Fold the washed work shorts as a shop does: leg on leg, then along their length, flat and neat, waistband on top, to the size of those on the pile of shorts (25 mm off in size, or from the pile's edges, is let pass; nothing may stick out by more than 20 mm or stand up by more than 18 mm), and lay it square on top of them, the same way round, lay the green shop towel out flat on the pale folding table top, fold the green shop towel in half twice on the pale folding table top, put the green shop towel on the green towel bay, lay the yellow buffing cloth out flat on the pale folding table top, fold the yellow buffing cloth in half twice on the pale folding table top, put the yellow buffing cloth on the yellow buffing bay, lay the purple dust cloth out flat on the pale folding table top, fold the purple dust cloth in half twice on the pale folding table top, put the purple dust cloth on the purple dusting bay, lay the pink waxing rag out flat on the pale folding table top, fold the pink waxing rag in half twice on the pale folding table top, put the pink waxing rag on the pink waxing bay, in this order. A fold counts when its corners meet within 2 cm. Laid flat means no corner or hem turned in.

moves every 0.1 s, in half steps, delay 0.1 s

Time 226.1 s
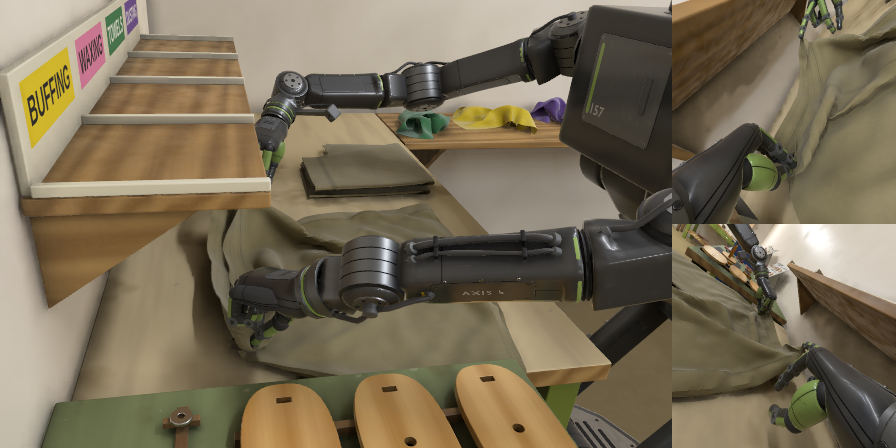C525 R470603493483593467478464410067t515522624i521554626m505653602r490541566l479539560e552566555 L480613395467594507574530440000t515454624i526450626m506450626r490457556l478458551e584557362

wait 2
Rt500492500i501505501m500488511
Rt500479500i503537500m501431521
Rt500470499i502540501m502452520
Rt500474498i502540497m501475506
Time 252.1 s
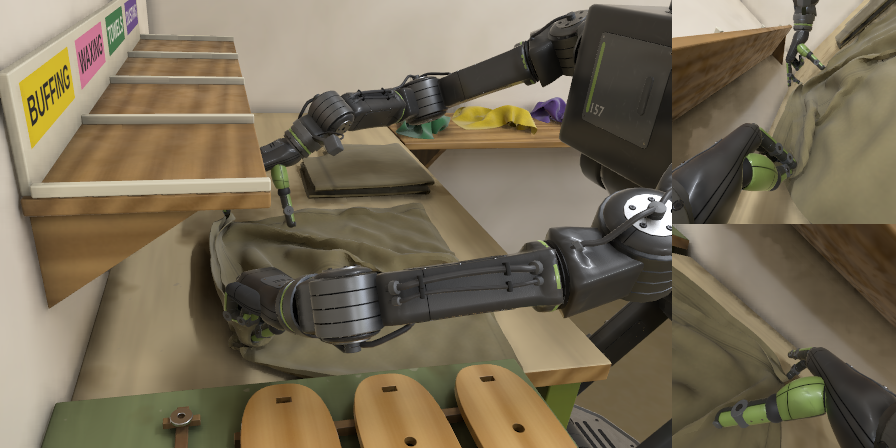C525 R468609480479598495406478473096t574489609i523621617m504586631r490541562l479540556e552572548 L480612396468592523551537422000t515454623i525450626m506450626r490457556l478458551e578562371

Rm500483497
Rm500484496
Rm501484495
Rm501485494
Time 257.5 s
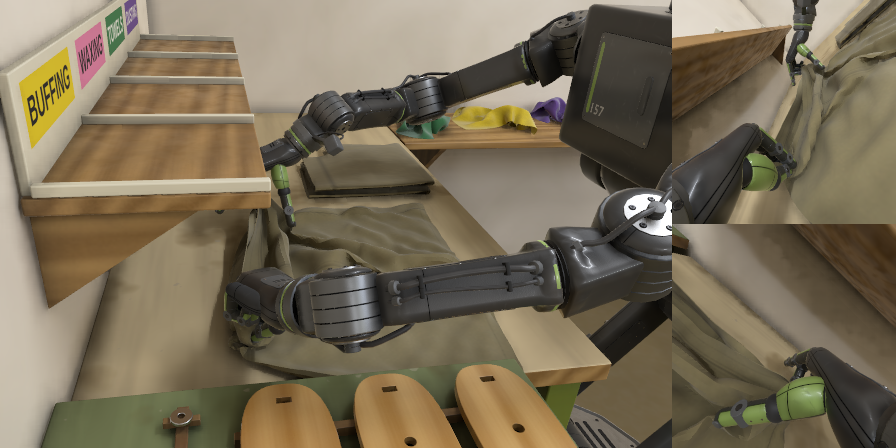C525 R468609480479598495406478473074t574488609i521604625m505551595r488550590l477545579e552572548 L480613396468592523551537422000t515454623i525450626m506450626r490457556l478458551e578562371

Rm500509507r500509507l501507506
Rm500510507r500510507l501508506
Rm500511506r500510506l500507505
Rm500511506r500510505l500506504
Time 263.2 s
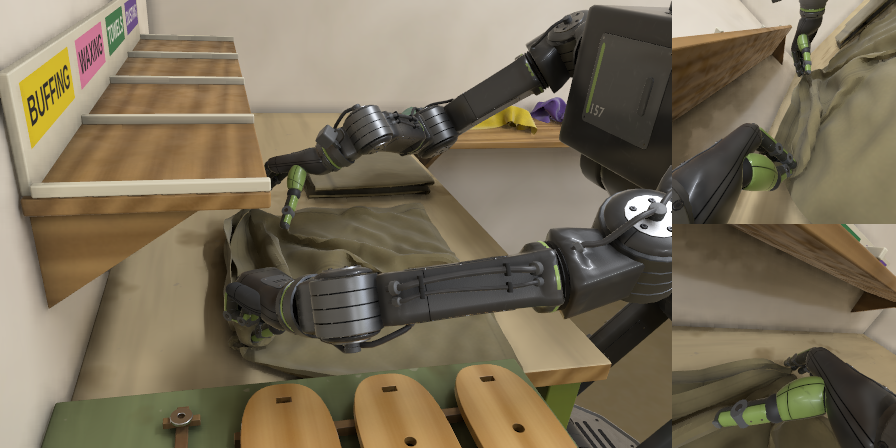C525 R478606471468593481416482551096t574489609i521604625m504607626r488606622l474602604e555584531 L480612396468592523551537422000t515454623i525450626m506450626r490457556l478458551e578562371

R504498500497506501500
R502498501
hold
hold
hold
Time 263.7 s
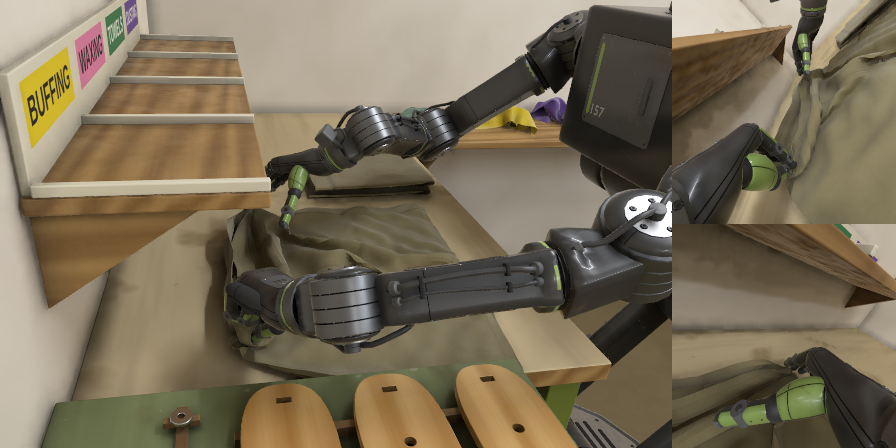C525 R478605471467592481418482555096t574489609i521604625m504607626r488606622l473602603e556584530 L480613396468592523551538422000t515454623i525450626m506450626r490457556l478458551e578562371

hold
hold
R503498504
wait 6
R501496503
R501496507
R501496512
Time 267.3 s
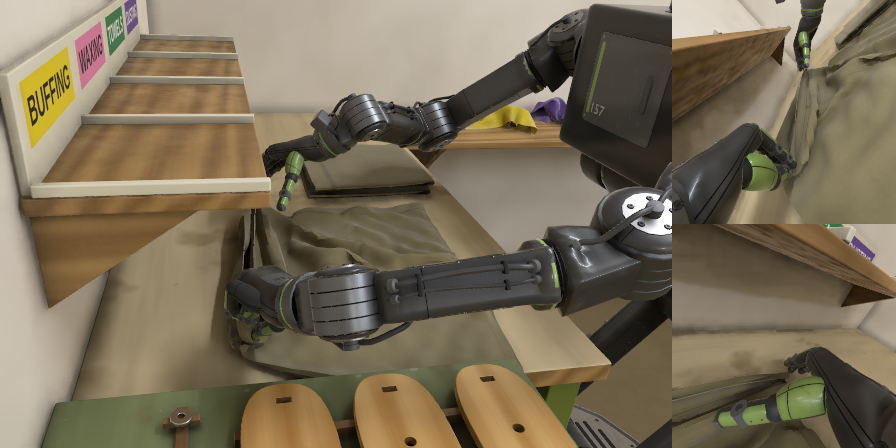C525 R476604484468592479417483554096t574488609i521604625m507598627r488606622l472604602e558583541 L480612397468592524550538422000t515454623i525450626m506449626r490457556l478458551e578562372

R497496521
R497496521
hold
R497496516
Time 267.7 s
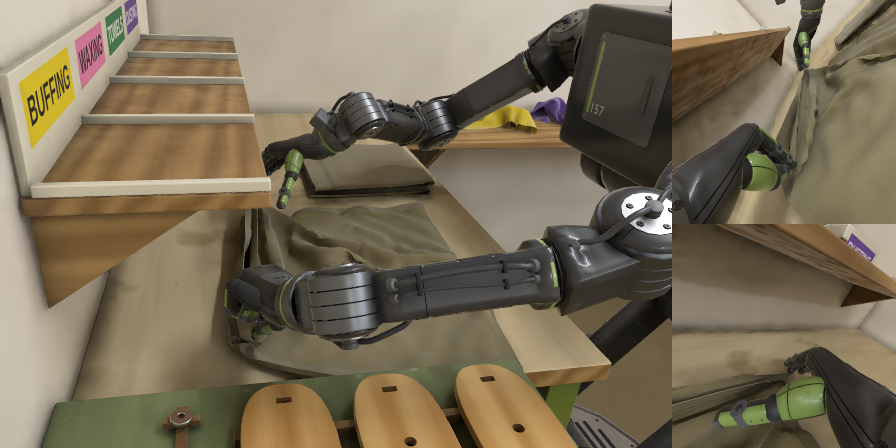C525 R476604486468593480417484553096t574488608i521604625m508596627r488606622l472604602e558583542 L480612397468592524550538422000t515454623i526450626m506449626r490457556l478458551e578562372

hold
hold
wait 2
R498496519
R498496523
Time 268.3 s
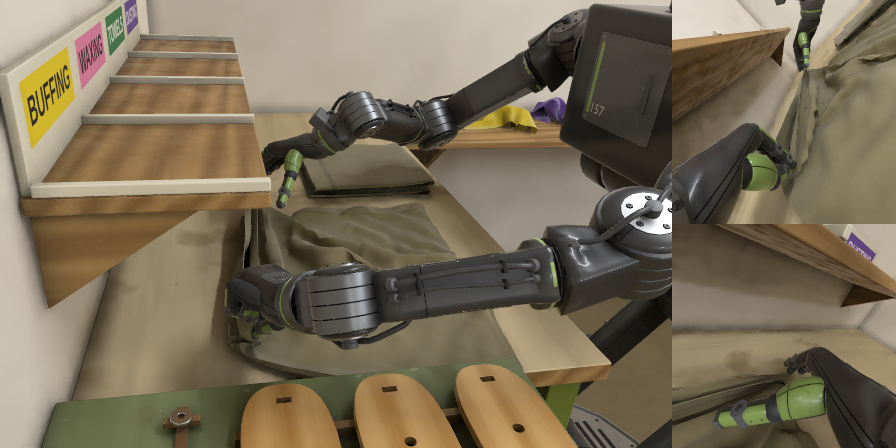C525 R476604486469593479417484553096t574488608i521604625m508595627r488606622l472604602e558583542 L480612397468592524550538422000t515454623i526450626m506449626r490457556l478458551e578562372

R497496525502506501500
R497496525
R496496527
R496496527
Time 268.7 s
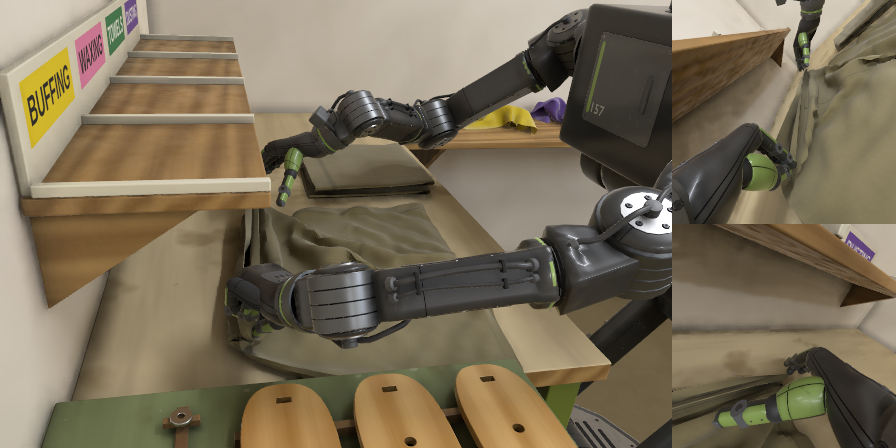C525 R476604488468593479417484553095t574488608i521603625m509593627r488606622l472604602e558583544 L480612398468592524549538422000t515454623i526450626m506449626r490457556l478458551e577562372

R496496527
R495496529
R495498531
R495498531
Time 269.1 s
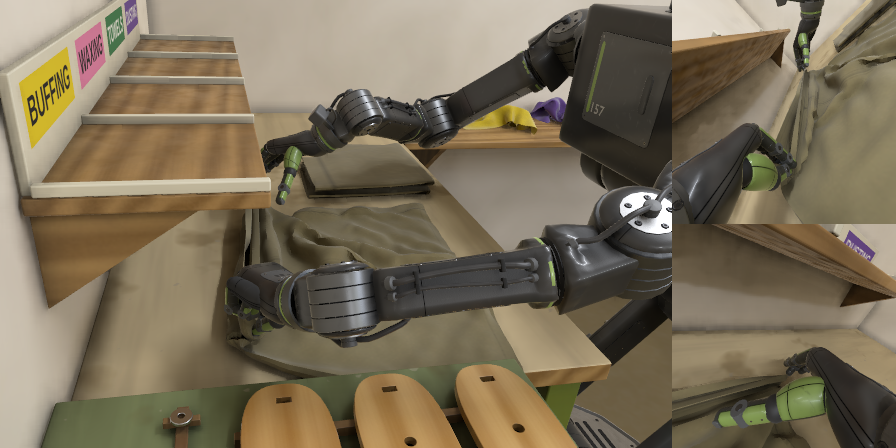C525 R475604489469592479417484553093t574489609i522603625m509591627r488606622l472604602e559583545 L480612399468592525549538422000t515454623i526450626m507449626r490457556l478458551e577562372

R496496531m495515498
R495496533504510502500m495515498
R495496533
R494496532
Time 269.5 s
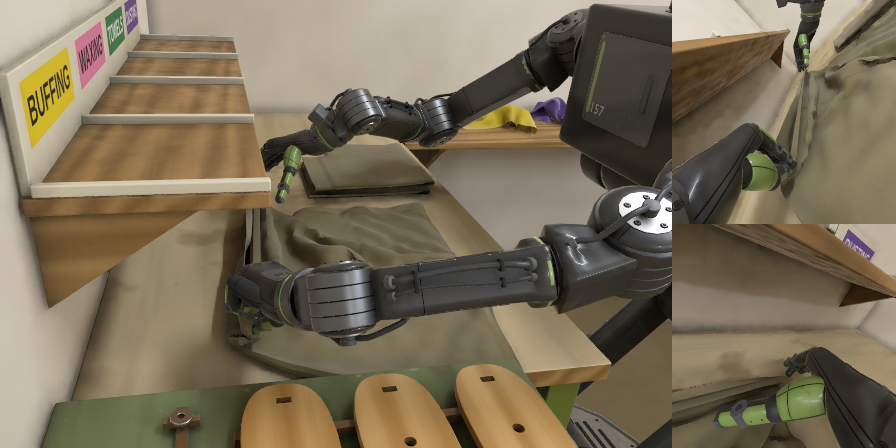C525 R475604491468592479417484553092t574489609i522603625m509589627r488606622l472604602e559583546 L480612399469592525549538421000t515453623i526450626m507449626r490457556l478458551e577562373

R494496532m495516499
R495496535
R494498537m495516499
R494498537m495516499
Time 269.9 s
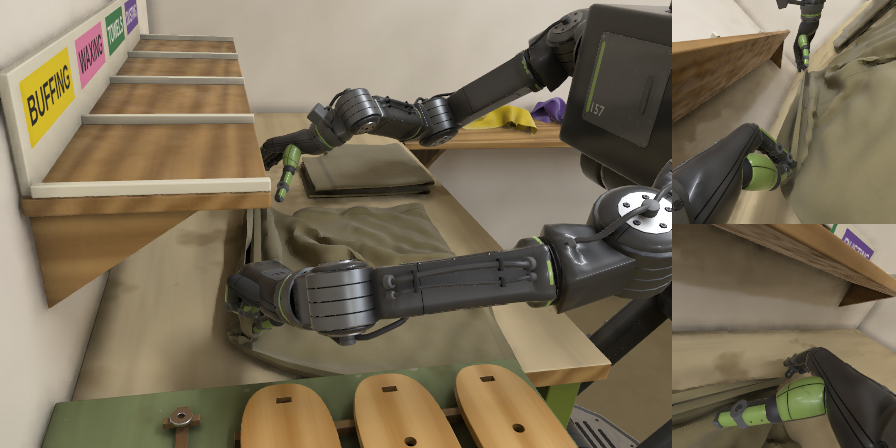C525 R474604492468592478417484553090t574489609i522603625m509585627r488606622l472604602e559583547 L480612400469592525548538421000t515453623i526450626m507448627r490457556l478458551e577562373

R495496540
R495494540m495516500
R495494540m495516500
R501496507m499509498
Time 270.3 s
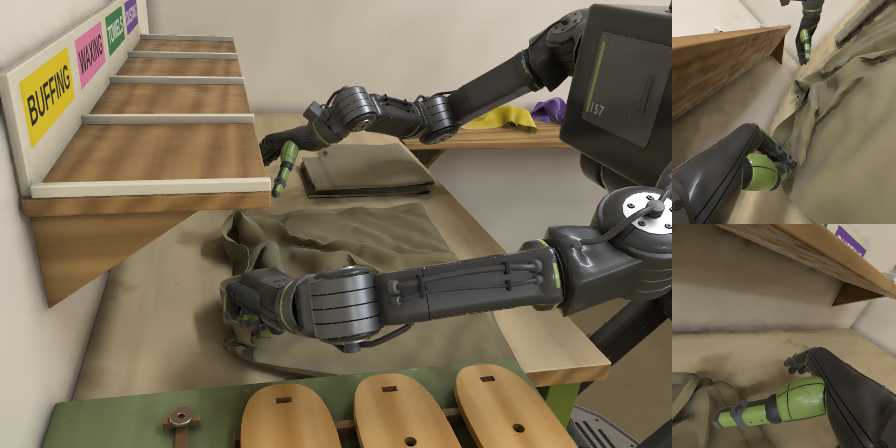C525 R473604498467593481419483555096t574489609i521604625m505599627r488606622l472604602e560582549 L480612396468592523550537422000t515453623i526450626m506449626r490457556l478458551e578562372

R498498508
R498498508500502500500
R500498509e496494505
R502496510
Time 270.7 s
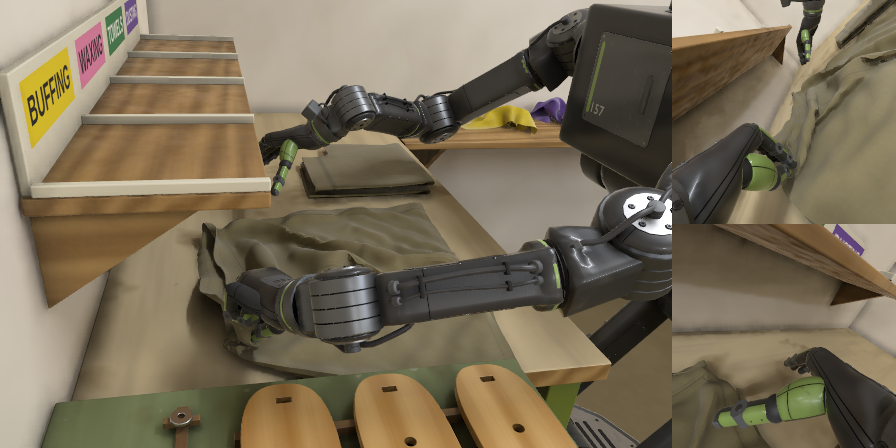C525 R473604500467593481419483556096t574488608i521604625m504607625r488606622l472604602e560582550 L480612396468592523551537422000t515453623i526450626m506449626r490457556l478458551e578562372

R500496509
R500496509
R499498511
R500498509502502501500
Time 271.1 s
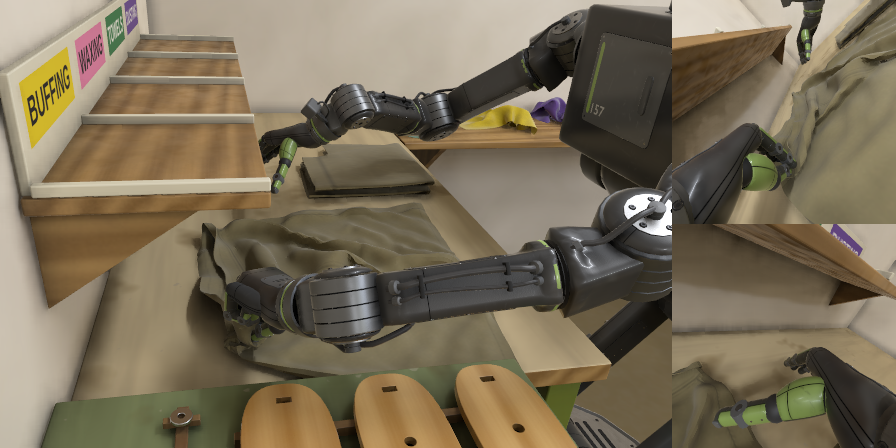C525 R472604502467593482419483556096t574489609i521604625m504607625r488606622l472604602e560581552 L480612396468592523551537422000t515453623i526450626m506449626r490457556l478458551e578562371

R500498509
R500498509
R499498511
R500498509
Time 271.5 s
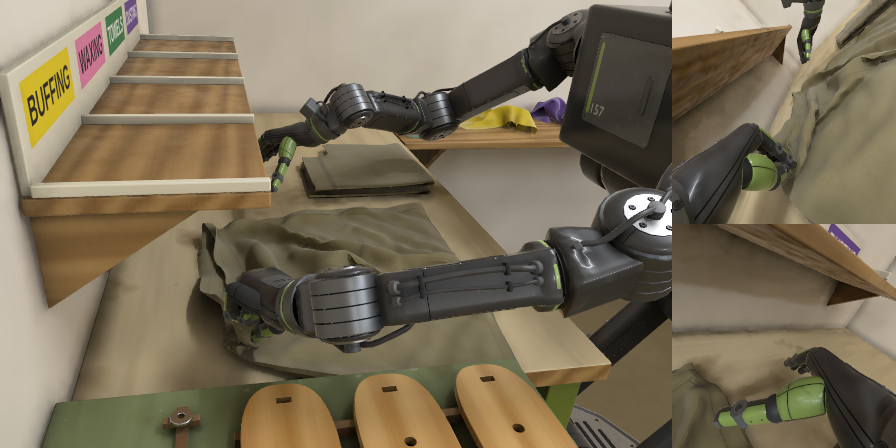C525 R472604504467593483420482557096t574489609i521604625m504607625r488606622l472604602e560581553 L480612396468592523551537422000t515453623i526450626m506449626r490457556l478458551e578562371

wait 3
R502496501
hold
Rt496499502
Rt486498506
Rt467498512
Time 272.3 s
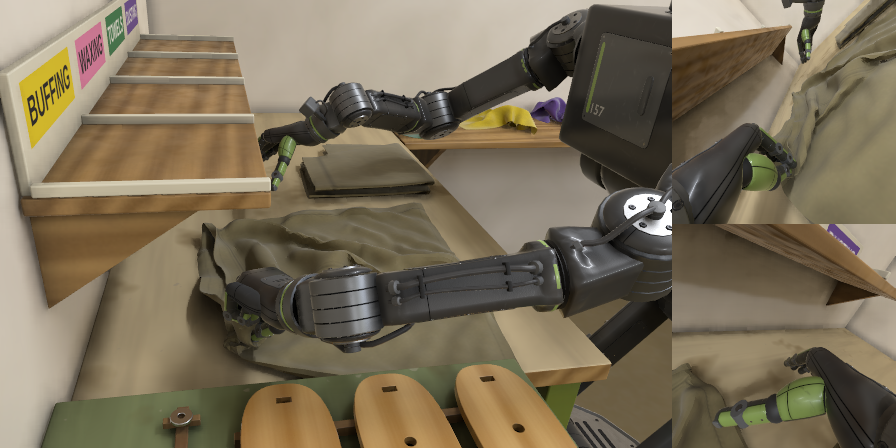C525 R472604505467593483420482557096t573488609i521604625m504607625r488606622l472604602e561581553 L480612396468592523551537422000t515453623i526450626m506449626r490457556l478458551e578562371

Rt450500512
Rt462500507
Rt479501502
Rt490501500
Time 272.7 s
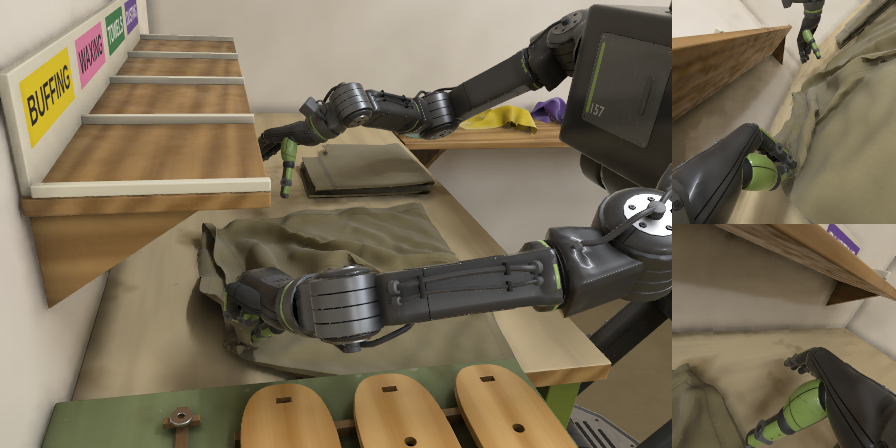C525 R472604505467593483420482557096t525487623i521604625m504607625r488606622l472604602e561581554 L480612396468592523551537422000t515453623i526450626m506449626r490457556l478458551e578562371

hold
hold
hold
hold
hold
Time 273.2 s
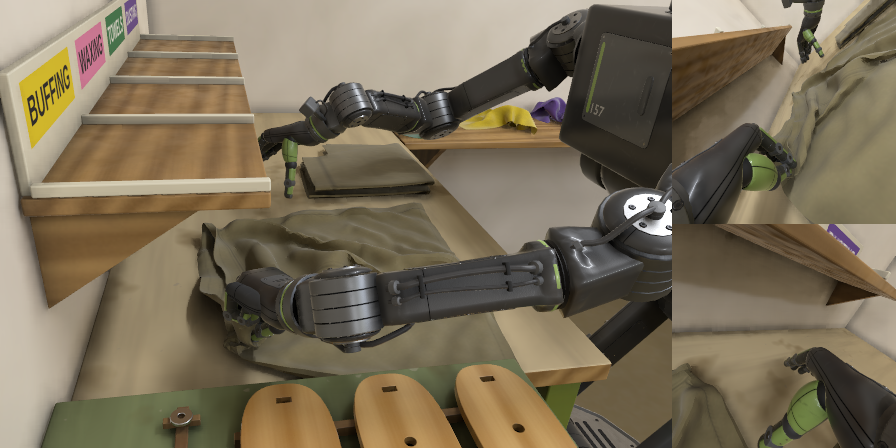C525 R472604505467593483420482557096t515488623i521604625m504607625r488606622l472604602e561581554 L480612396468592523551537422000t515453623i526450626m506449626r490457556l478458551e578562371

R513486501501498498500 L499492497499498502500
R525474503504496497500 L494488493501494503500
R537464506504494495500 L491484491500490504500
R546458510505492494500 L487484490500488504500
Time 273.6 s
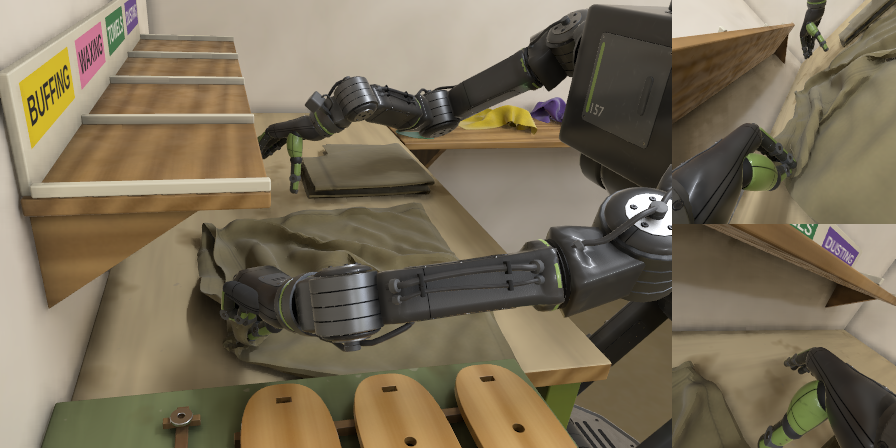C525 R475600505468593483418482555096t515488623i521604625m504607625r488606622l472604602e561580555 L479611395466591523553538424000t515453623i526450626m506449626r490457556l478458551e578562371

R554450512508490493500 L487482490500488504500
R560446513509490491500e501474531 L487482490499486506500
R564450514509490491500 L488484488499484506500
R566458515509490491500 L488488488499484506500
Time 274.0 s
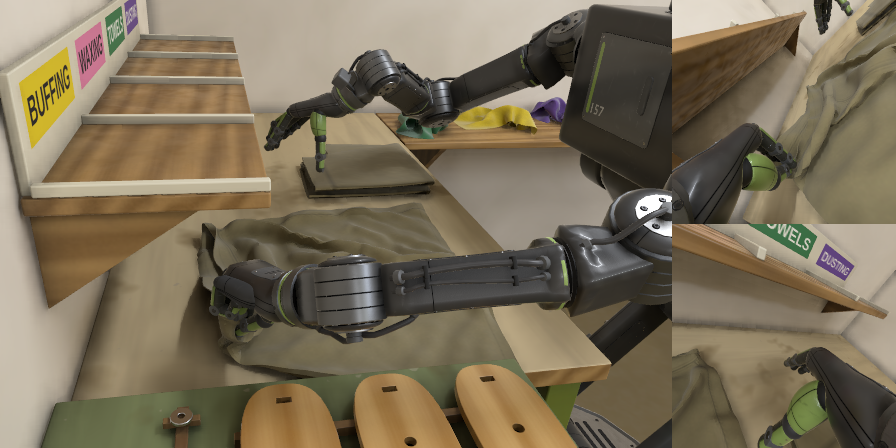C525 R487590508475596486414484548096t515488623i521604625m504607625r488606622l472604602e562576561 L475608392461590519558540429000t515453623i526450626m506449626r490457556l478458551e579561369

R568468516509488491500 L487492490501486507500
R568476516509488491500 L488494492501486507500
R572480516509490491500 L488498492499488506500
R576482516509490491500 L488500492498488504500
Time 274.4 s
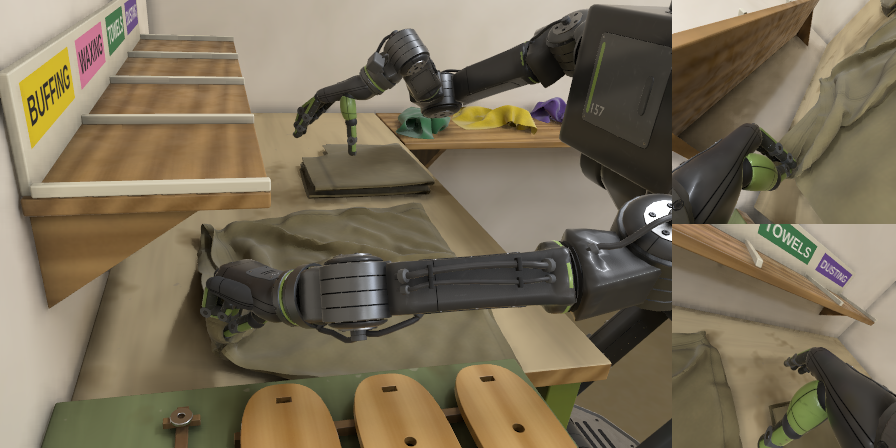C525 R504583512482598492409487539096t515488623i521604625m504607625r488606622l472604602e565572569 L471607390455588514564543437000t515453623i526450626m506450626r490457556l478458551e581562368

R574484517507490490500e517482530 L487504494498490504500
R571484518507490490500 L487506494498490504500
R575486515509490491500e514466535 L489510495498488504500
R577490514509490491500e513450539 L491512496500488504500
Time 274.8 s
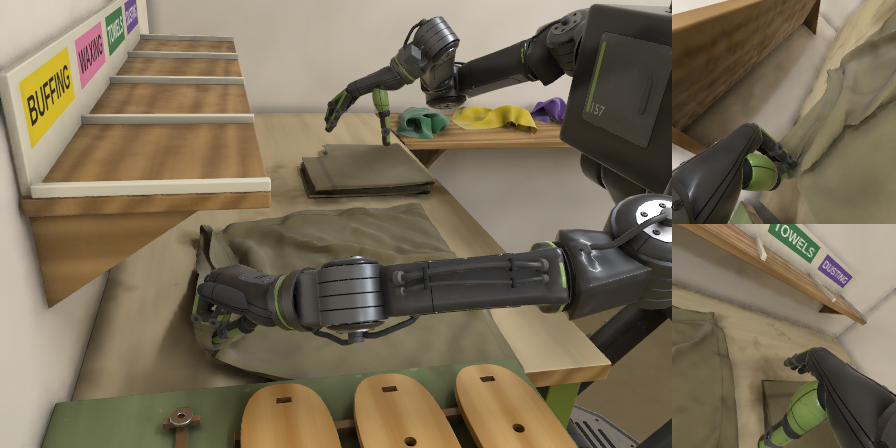C525 R517581515488599495406490533096t515488623i521604625m504607625r488606622l472604602e568569574 L469608388453587510568544441000t515453623i526450626m506450626r490457556l478458551e580563369

R574492512506492492500e514446540 L493512497500490504500
R558494509505494494500 L494512495498492504500
R529496505503496495500e504482511 L497506496
R509498500
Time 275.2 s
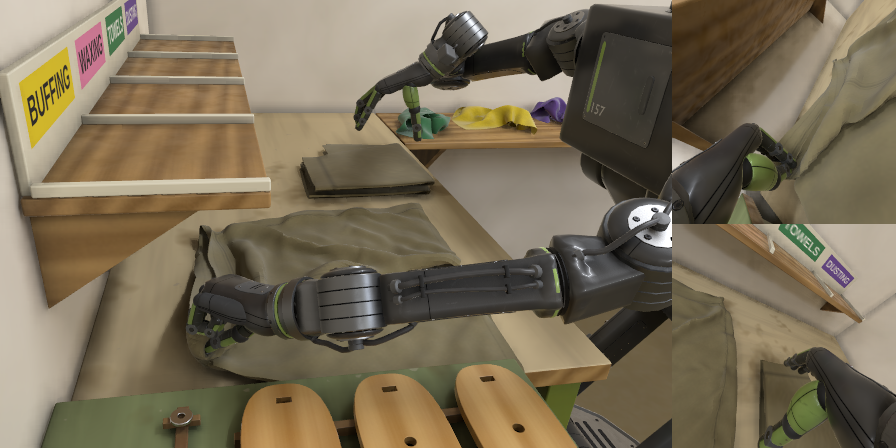C525 R531580518492600500404493527096t515488623i521604625m504607625r488606622l472604602e572560582 L467611387450586506570545445000t515453623i526450626m506450626r490457556l478458551e580565371

hold
hold
hold
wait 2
R501498498
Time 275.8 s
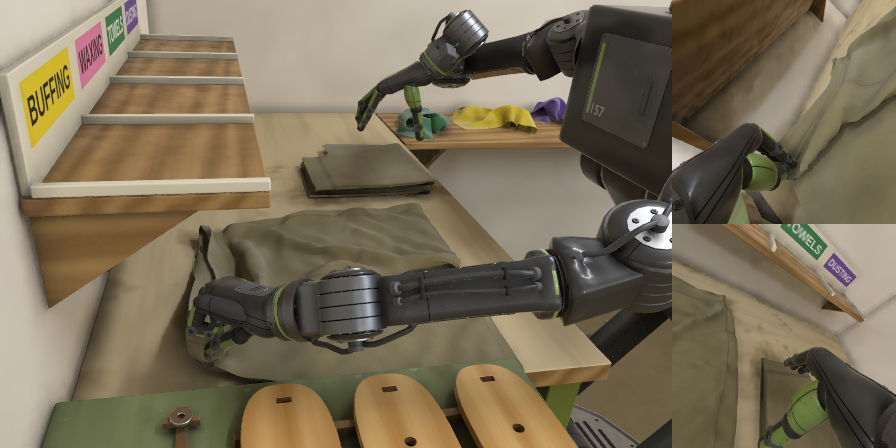C525 R531580518493600499404494526096t515488623i521604625m504607625r488606622l472604602e572559582 L467612387450586506570545445000t515453623i526450626m506450626r490457556l478458551e580565371

hold
hold
R503498499
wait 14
L500498500
hold
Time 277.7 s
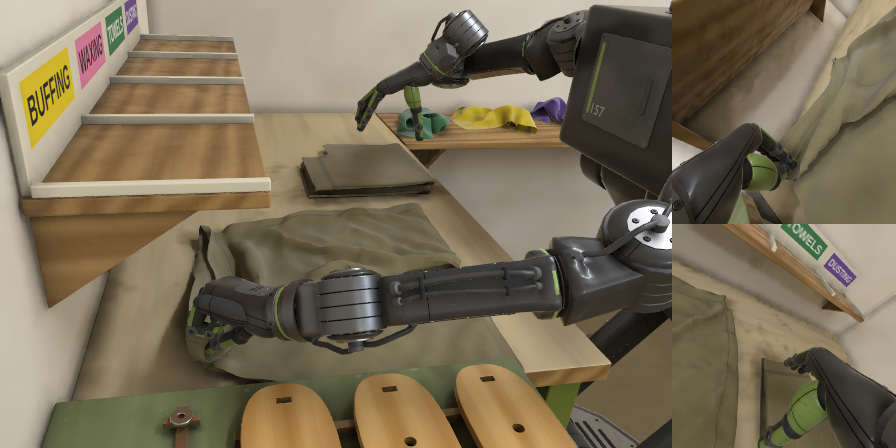C525 R531580518493600499404494526096t515488623i521604625m504607625r488606622l472604602e571559582 L467612387450586506570545445000t515453623i526450626m506451626r490457556l478458551e579565371

hold
hold
hold
hold
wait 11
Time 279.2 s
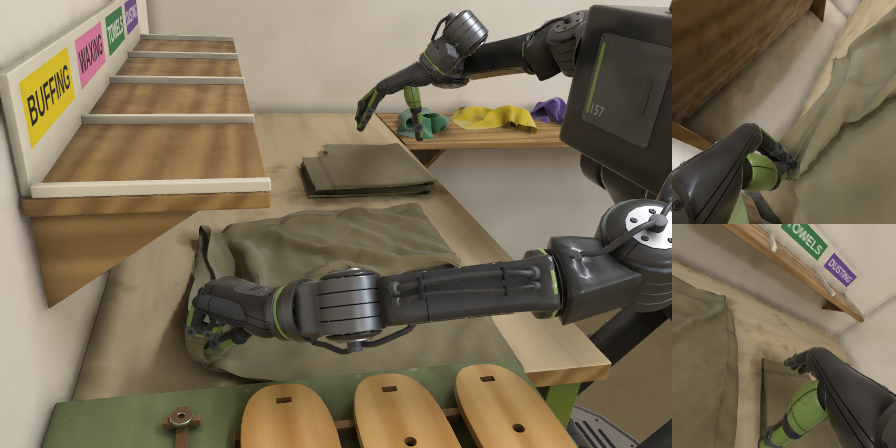C525 R531580518493600499404494526096t515488623i521604625m504607625r488606622l472604602e571559582 L466612388450586506570545445000t515453623i526450626m506451626r490457556l478458551e579565371

hold
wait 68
R501498498 L504498495500498500500 B500500499
R498498495500498500500 L504498491 B499500497
R498498490 L506498487500498500500 B499500495
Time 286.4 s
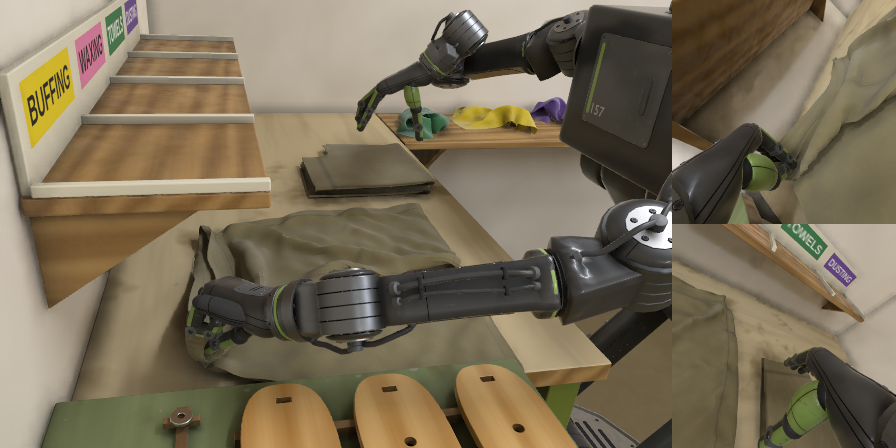C525 R531580518493600499404494527096t515488623i521604625m504607625r488606622l472604602e571560582 L466612387450586506571545445000t516453623i526450626m506451626r490457556l478458551e579565371

R496498489500498500500 L508496484500496500500 B499500494
R493498486500496500500 L508496477 B498500492
R491498482 L510498474502496501500 B497500490
R491498481502496501500 L512498470502494501500 B497500488
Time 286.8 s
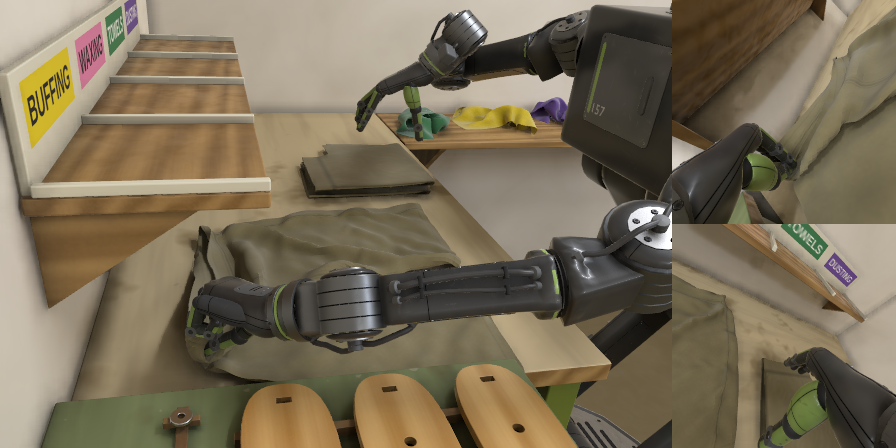C525 R531580517494600499404494526096t515488623i521604625m504607625r488606622l472604602e572561581 L466612387450586506571545445000t516453623i526450626m506451626r490457556l478458551e580565371

R488498479502494501500 L513498467500494500500 B497500486
R485498475500494500500 L512498464500494500500 B497500485
R484496473499494502500 L514498460500494500500e513494482 B497500484
R484498473499494502500 L515498458500492500500 B496500483
